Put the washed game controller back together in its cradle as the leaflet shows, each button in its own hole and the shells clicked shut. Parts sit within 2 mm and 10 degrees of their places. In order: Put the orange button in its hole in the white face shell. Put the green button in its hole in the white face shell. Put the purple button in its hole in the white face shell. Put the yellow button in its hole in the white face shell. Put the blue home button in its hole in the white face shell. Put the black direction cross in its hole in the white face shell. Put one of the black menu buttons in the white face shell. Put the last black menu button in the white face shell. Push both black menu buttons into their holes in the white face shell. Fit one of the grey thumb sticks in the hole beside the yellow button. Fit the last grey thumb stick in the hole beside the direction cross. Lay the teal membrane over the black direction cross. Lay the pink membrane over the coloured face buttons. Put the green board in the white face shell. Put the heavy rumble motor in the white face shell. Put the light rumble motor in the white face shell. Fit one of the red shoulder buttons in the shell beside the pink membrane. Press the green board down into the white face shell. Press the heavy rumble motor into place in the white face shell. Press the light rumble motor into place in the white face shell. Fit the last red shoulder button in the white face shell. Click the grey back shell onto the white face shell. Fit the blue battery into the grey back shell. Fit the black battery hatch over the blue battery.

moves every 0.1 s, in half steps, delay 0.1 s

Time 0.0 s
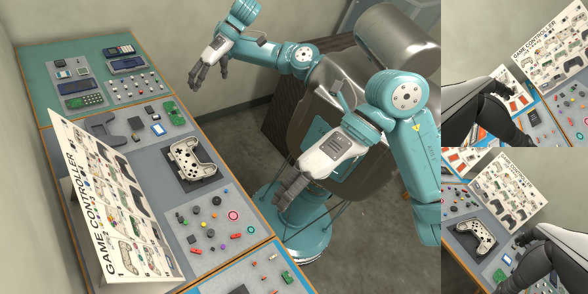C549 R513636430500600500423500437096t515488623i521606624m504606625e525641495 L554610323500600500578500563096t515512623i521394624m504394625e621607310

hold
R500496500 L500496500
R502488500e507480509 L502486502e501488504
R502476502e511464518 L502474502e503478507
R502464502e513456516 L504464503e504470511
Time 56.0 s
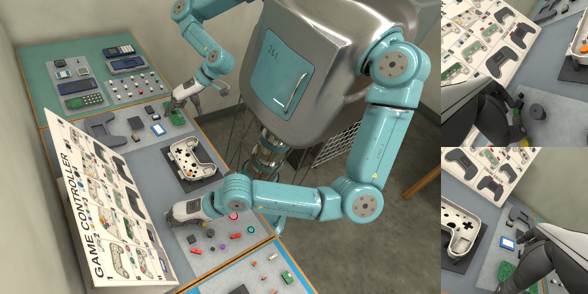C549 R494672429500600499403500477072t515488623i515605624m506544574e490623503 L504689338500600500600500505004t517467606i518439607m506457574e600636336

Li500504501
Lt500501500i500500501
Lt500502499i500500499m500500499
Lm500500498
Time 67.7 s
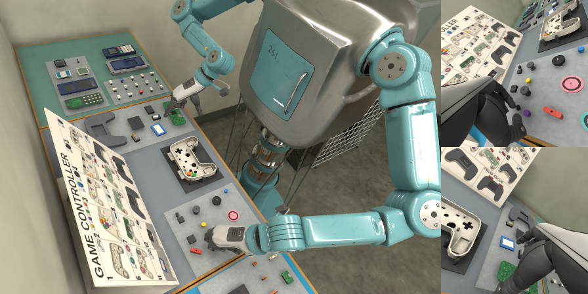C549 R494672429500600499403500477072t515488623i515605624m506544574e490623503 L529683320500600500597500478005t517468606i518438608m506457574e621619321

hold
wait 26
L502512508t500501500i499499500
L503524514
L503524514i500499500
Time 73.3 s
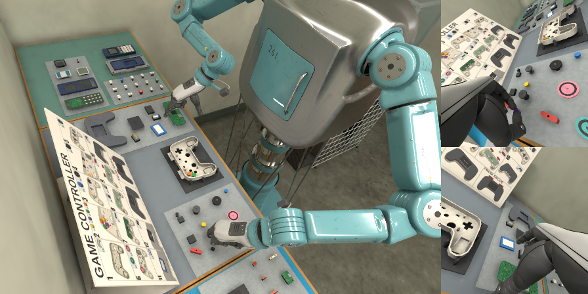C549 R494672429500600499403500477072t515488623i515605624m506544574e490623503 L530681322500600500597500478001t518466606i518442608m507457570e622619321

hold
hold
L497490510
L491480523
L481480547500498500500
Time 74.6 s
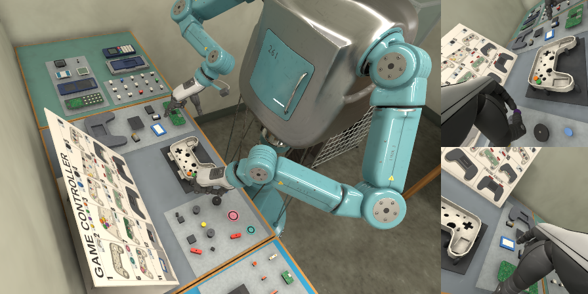C549 R494672429500600499403500477072t515488623i515605624m506544574e490623503 L516676358500600500599500486001t518466606i518442608m507457570e608634333

L469508582500494500500
L477516565
L483524548500498500500
L492524525
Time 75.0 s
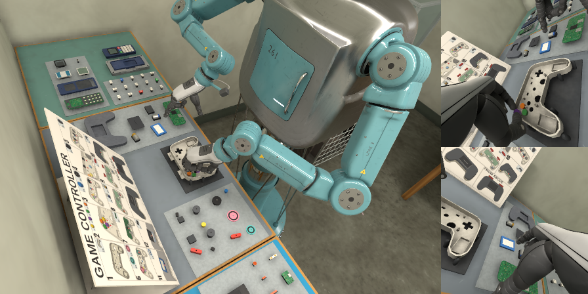C549 R494672429500600499403500477072t515488623i515605624m506544574e490623503 L509678376501600500600499491001t518466606i518442608m507457570e599641345

L499522506
hold
hold
L500500500
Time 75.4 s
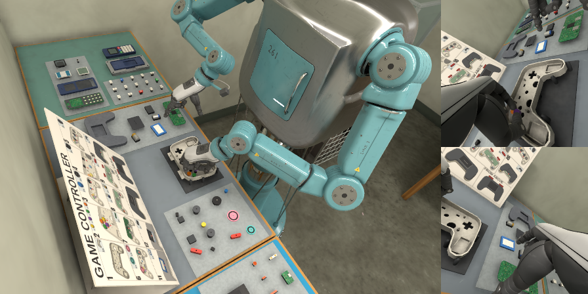C549 R494672429500600499403500477072t515488623i515605624m506544574e490623503 L508682379501600500600499491001t518466606i518442608m507457570e598643348

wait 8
L500504500
L502508501
L502510501
L500508500
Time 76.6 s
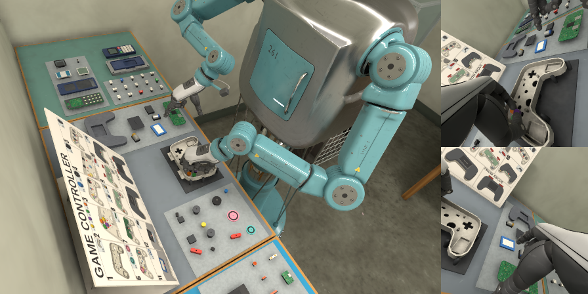C549 R494672429500600499403500477072t515488623i515605624m506544574e490623503 L508683379500600500600500491001t518466606i518442608m507457570e598643348

hold
hold
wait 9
Lt500501500i500499500
hold
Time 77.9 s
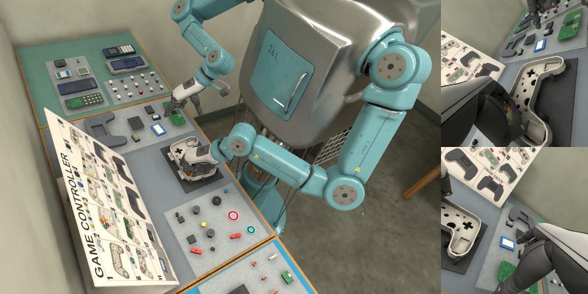C549 R494672429500600499403500477072t515488623i515605624m506544574e490623503 L508684379500600500600500491001t518466606i518442608m507457570e599643348

Lt500502500i500498500
Li500496500m500500501
Lm500500502
hold
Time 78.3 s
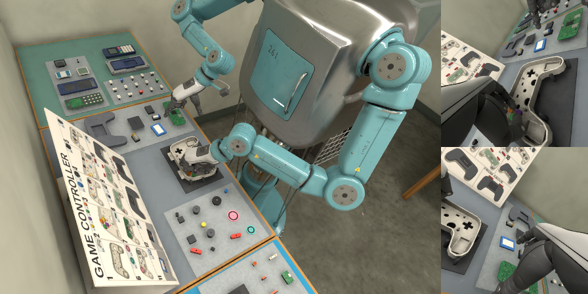C549 R494672429500600499403500477072t515488623i515605624m506544574e490623503 L508684379500600500600500491004t518467606i518440608m507457571e599643348

Lm500500503
hold
hold
L502492492
L504480482
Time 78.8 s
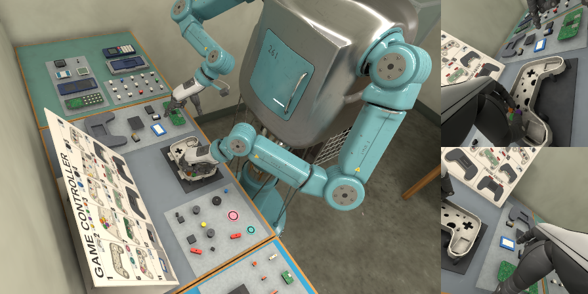C549 R494672429500600499403500477072t515488623i515605624m506544574e490623503 L508684379500600500600500491005t518468606i518438608m507457574e599643348

L508476453500504500500
L512482423500508500500
L517490400500510500500
L517498391500510500500
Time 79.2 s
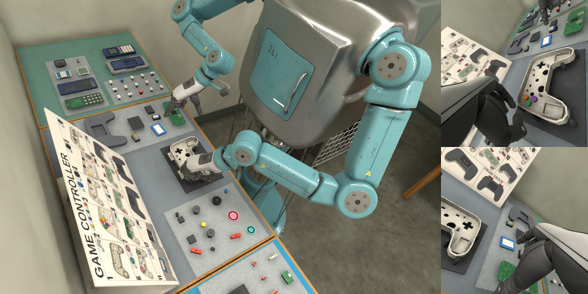C549 R494672429500600499403500477072t515488623i515605624m506544574e490623503 L510680366500600500599500487005t518468606i518438608m507457574e601639341

L516500393500510500500
L517500400500510500500
L514504412500508500500
L512508427500506500500
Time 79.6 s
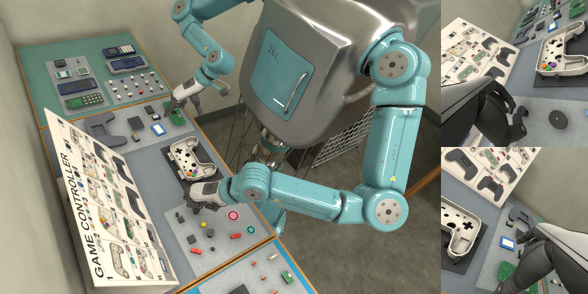C549 R494672429500600499403500477072t515488623i515605624m506544574e490623503 L514680344500600500598500480005t518468606i518438608m507457574e608630329

L509512451500504500500
L505514473
L503512490
hold
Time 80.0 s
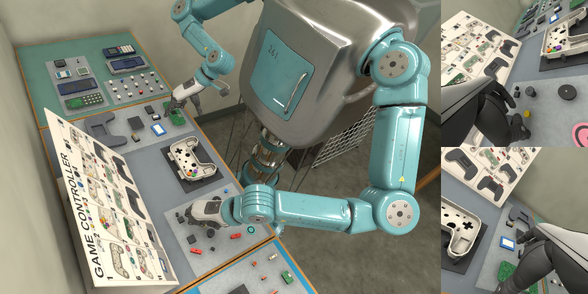C549 R494672429500600499403500477072t515488623i515605624m506544574e490623503 L516682335500600500597500478005t518468606i518438608m507457574e610626325

hold
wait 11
L500502500t500501500
L500514507i500499500
L502524513t500501500
